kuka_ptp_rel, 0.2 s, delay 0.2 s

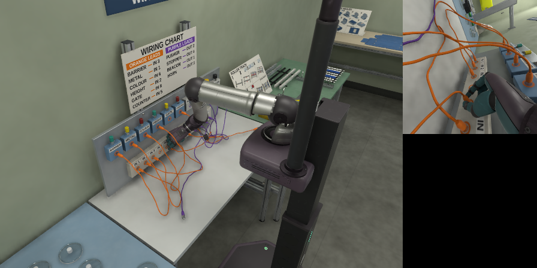R joints -12 87 -38 80 -58 -77 -5, 627 21 84, 55 11 -83, 1 99 14, 2, tips 16 33 124, 17 56 125, 7 45 63, -10 42 57, -22 41 52. Torso joints 930. Base. Camera -251 930 1055, 49 -66 -58, -81 -59 0

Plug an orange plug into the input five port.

PTP_REL {A1 0.16, A2 0.05, A3 -0.10, A4 -0.65, A5 -0.21, A6 0.18, A7 0.54}
GRIP(0.0)
